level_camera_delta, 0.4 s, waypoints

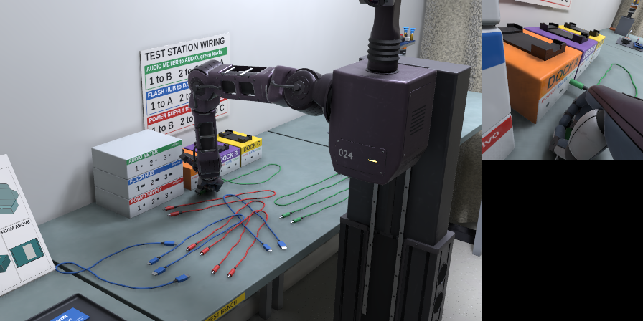R -120 791 1731, -40 89 22, 48 0 87, 0, tips 17 33 90, 15 47 92, 6 36 62, -8 34 55, -18 33 50. Base. Camera 1642, 0 37 93, 100 -1 0

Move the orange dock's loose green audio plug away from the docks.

R522503476500500500500t497499501i501501500m500500500l500500500 B500500500
